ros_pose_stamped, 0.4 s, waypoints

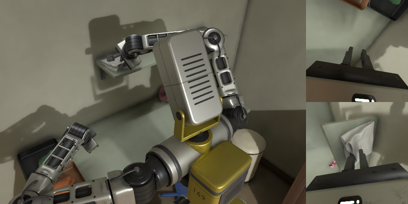R 537 -75 394, 70 -21 -68, 71 15 69, 14. L 444 193 140, 49 -32 -81, 87 13 47, 26. Base. Camera -303 468 917, 61 -52 -60, -65 -76 0
right_pose: {position: {x: 0.5368, y: -0.0748, z: 0.3941}, orientation: {x: 0.629, y: 0.668, z: 0.178, w: 0.356}}
right_gripper: {position: 0.0140}
left_pose: {position: {x: 0.4442, y: 0.1934, z: 0.1399}, orientation: {x: 0.656, y: 0.690, z: 0.054, w: 0.300}}
left_gripper: {position: 0.0262}
base: {forward: 0.0000, left: 0.0000, turn_left: 0.000}

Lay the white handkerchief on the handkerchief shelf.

right_pose: {position: {x: 0.5171, y: -0.0731, z: 0.3994}, orientation: {x: 0.629, y: 0.669, z: 0.178, w: 0.355}}
right_gripper: {position: 0.0143}
left_pose: {position: {x: 0.4444, y: 0.1932, z: 0.1401}, orientation: {x: 0.657, y: 0.690, z: 0.054, w: 0.300}}
